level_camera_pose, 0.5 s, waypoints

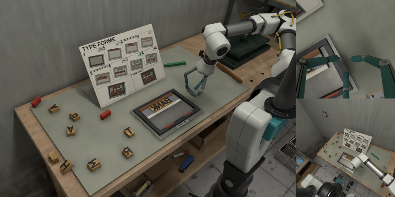R 264 777 940, -16 97 18, 92 21 -32, 39, tips 0 -27 199, 19 11 198, -24 15 200. Base. Camera 854, 4 67 74, 100 -5 0
R566694485484597518592521468039t500500500i500500500m500500500 B500500500

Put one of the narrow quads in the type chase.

R566694485485597518592521467038t500502500i503502501m501497499 B500641500
